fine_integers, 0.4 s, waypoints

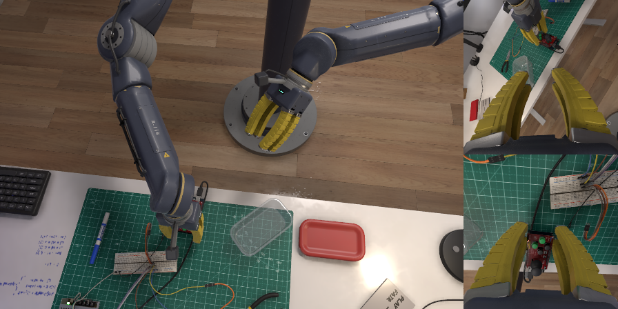R 695 -523 37, 16 -7 -98, -41 -91 0, 48. L 556 -286 189, 45 -65 -61, -89 -28 -37, 41. Camera 860 -420 882, -38 8 -92, 26 97 -2
69497,-52306,3742,30218,-6494,2734,4841,55626,-28586,18862,19864,-17484,12648,4135

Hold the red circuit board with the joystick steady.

67283,-52103,6675,29652,-9784,4025,4026,56102,-30373,17376,19834,-17858,12504,4060
